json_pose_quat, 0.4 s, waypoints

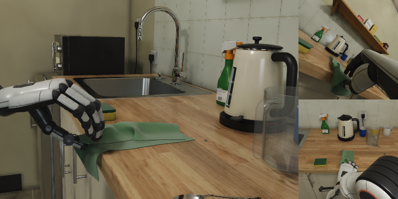R 562 220 933, 65 -16 -74, 72 -18 67, 20, tips 22 45 177, 30 86 178, 6 86 178, -18 87 173, -39 90 155. Camera 438 -448 1156, 36 91 -21, 93 -36 3
{"arm": {"position": [0.562, 0.220, 0.933], "rotation": [0.282, 0.736, 0.573, 0.222], "gripper": 0.020, "thumb": [0.022, 0.045, 0.177], "index": [0.030, 0.086, 0.178], "middle": [0.006, 0.086, 0.178], "ring": [-0.018, 0.087, 0.173], "little": [-0.039, 0.090, 0.155]}}

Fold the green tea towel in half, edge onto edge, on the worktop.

{"arm": {"rotation": [0.282, 0.737, 0.574, 0.222], "gripper": 0.008, "thumb": [0.022, 0.052, 0.175], "index": [0.030, 0.081, 0.177], "middle": [0.006, 0.083, 0.177], "ring": [-0.018, 0.079, 0.173], "little": [-0.039, 0.083, 0.155]}}
